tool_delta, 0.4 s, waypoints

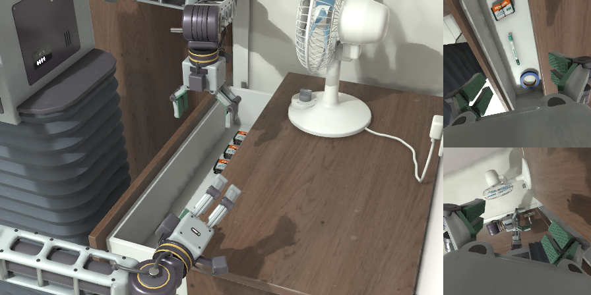R -34 703 844, 38 0 93, -53 82 22, 112. L -51 725 1170, 0 100 0, 93 0 -37, 112. Camera 1770, -1 57 82, 100 2 0

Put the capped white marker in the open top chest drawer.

R500500501500500500500 L499500498500500500501
